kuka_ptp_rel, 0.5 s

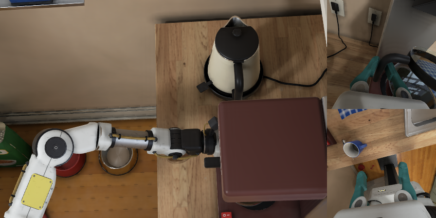R joints 22 38 73 79 144 -88 -132, 465 8 234, 0 0 -100, 0 -100 0, 72. L joints 77 76 62 83 111 18 -2, 633 475 103, 99 3 -13, 3 -100 1, 9. Torso joints 715. Camera 504 64 1439, -6 36 -93, 100 -2 -8

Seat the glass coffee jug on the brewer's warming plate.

R: PTP_REL {A1 0.03, A2 -0.02, A3 0.01, A4 0.10, A5 0.00, A6 0.07, A7 0.03}
L: PTP_REL {A1 -3.69, A2 1.86, A3 0.12, A4 -5.25, A5 -2.78, A6 -1.25, A7 2.76}
L: GRIP(0.0)
